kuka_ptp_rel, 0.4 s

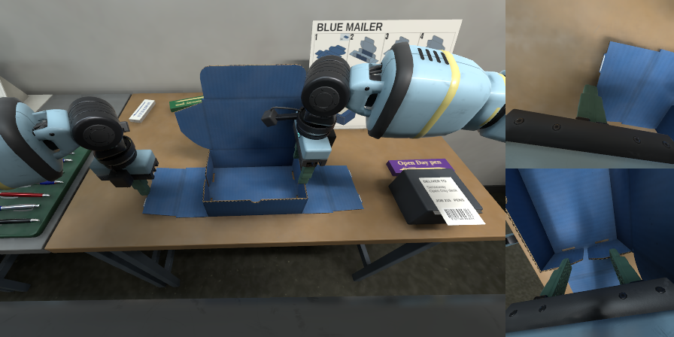R joints 117 32 -95 104 89 -85 -19, 487 -118 932, 3 1 -100, 100 2 3, 64. L joints 105 54 -89 112 81 -86 59, 461 266 876, 0 1 -100, 3 -100 -1, 0. Torso joints 419. Base. Head -1 52. Camera 179 0 1319, 61 -1 -79, -1 -100 0

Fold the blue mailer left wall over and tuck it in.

R: PTP_REL {A1 -0.02, A2 0.06, A3 0.00, A4 -0.04, A5 0.01, A6 0.03, A7 -0.11}
R: GRIP(66.5)
L: PTP_REL {A1 0.02, A2 0.71, A3 2.72, A4 0.26, A5 3.88, A6 1.52, A7 -0.65}
